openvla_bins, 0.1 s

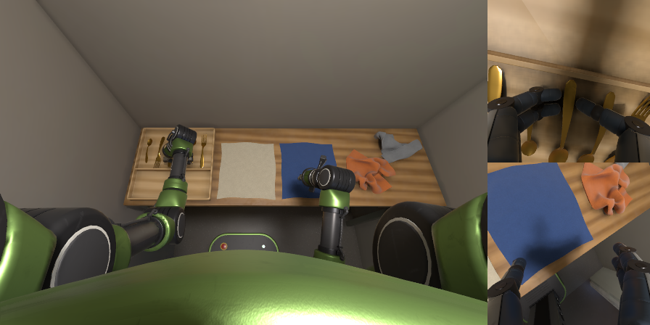R 291 81 814, 42 22 88, 85 23 -47, 126, tips 0 -75 146, 12 74 147, -12 74 147. L -295 0 996, 0 41 91, -99 10 -4, 19, tips 0 18 129, 12 -18 130, -12 -18 130. Base. Head 0 66. Camera 916, 0 -41 -91

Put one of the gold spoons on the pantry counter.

128 128 128 128 128 128 255 128 128 128 128 128 128 128 128 128 128 128 128 128 128 128 39 128 128 128 128 128 128 128 128 128 128 128 128 128 128
